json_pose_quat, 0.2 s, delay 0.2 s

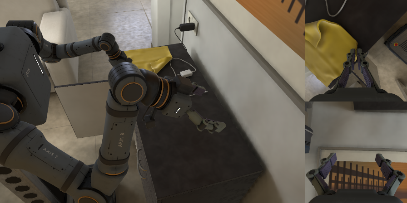R 597 -298 1266, 85 0 -53, -1 100 -1, 106. L 445 307 906, 35 2 -94, -71 -65 -28, 6. Camera 388 -619 1671, 13 67 -73, 98 -21 -1
{"right": {"position": [0.597, -0.298, 1.266], "rotation": [0.485, -0.004, 0.875, -0.001], "gripper": 0.106}, "left": {"position": [0.445, 0.307, 0.906], "rotation": [0.082, -0.894, 0.411, -0.159], "gripper": 0.006}}

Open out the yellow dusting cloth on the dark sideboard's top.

{"right": {"position": [0.598, -0.298, 1.265]}, "left": {"position": [0.444, 0.306, 0.904], "rotation": [0.079, -0.894, 0.412, -0.157], "gripper": 0.044}}
